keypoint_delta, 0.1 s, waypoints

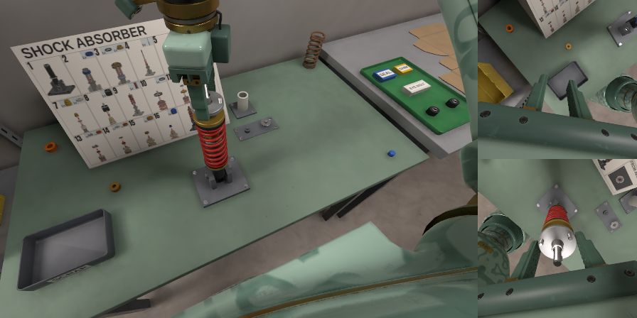R -55 241 278, 1 100 0, 9 0 100, 57. L -464 182 150, 15 94 32, 90 0 -44, 32. Camera 546, 0 84 55, 100 0 0

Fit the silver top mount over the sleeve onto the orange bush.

R499500500499499482504500516 L500500500501499500501499499
